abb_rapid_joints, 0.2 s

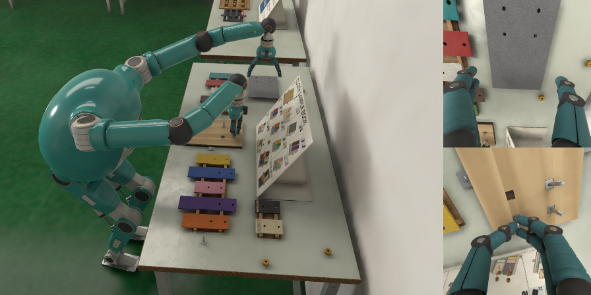R joints 127 30 -68 66 96 -98 -20, 566 51 898, -2 7 -100, 7 99 7, 0, tips 0 -7 145, 12 7 147, -12 5 146. L joints 127 69 -78 36 -87 105 4, 639 464 951, 0 0 -100, 99 12 0, 126, tips 0 76 146, 12 -74 147, -12 -74 147. Torso joints 323. Base. Camera 733 -1143 1813, -14 76 -64, 98 19 1
T_ROB_R: MoveAbsJ [127.3,30.1,-68.4,66.2,96.3,-97.5,-20.5], vmax, fine, tool0;
T_ROB_R: g_MoveTo 0.0;
T_ROB_R: Set_thumb [0.0,-7.1,145.2];
T_ROB_R: Set_index [11.5,7.4,146.7];
T_ROB_R: Set_middle [-11.5,4.9,145.7];
T_ROB_L: MoveAbsJ [126.6,68.7,-77.6,36.4,-86.7,104.7,3.5], vmax, fine, tool0;
T_ROB_L: g_MoveTo 126.1;
T_ROB_L: Set_thumb [0.0,75.5,145.5];
T_ROB_L: Set_index [11.5,-74.1,146.7];
T_ROB_L: Set_middle [-11.5,-74.2,146.8];
Set_torso [323.4];
Set_base [0.0,0.0,0.0];

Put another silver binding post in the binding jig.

T_ROB_R: MoveAbsJ [127.2,30.1,-68.4,66.2,96.3,-97.5,-20.5], vmax, fine, tool0;
T_ROB_R: Set_thumb [0.0,-8.6,145.3];
T_ROB_R: Set_index [11.5,7.9,146.7];
T_ROB_R: Set_middle [-11.5,5.6,145.7];
T_ROB_L: Set_thumb [0.0,74.9,145.6];
T_ROB_L: Set_index [11.5,-74.0,146.8];
T_ROB_L: Set_middle [-11.5,-74.0,146.9];
